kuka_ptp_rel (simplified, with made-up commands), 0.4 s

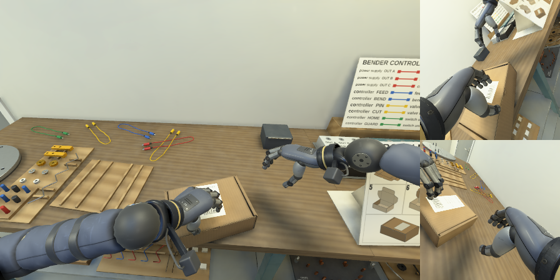R joints 113 67 -126 114 102 -20 -3, 523 -203 1032, 12 28 -95, 73 62 27, 60, tips 15 9 124, 21 84 125, 4 84 125, -13 85 121, -27 87 110. L joints 49 38 -68 137 27 -70 45, 408 4 991, 21 -18 -96, -70 66 -27, 59, tips 15 -10 125, 21 -84 125, 4 -84 125, -12 -84 122, -27 -85 109. Torso joints 733. Base. Camera 137 -1 1458, 79 -1 -61, -1 -100 0

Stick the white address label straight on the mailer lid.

R: PTP_REL {A1 -0.13, A2 -0.04, A3 0.07, A4 -0.15, A5 0.22, A6 0.01, A7 -0.25}
R: GRIP(59.5)
L: PTP_REL {A1 -6.70, A2 2.44, A3 -2.54, A4 -0.47, A5 -12.37, A6 5.70, A7 4.26}
L: GRIP(59.3)
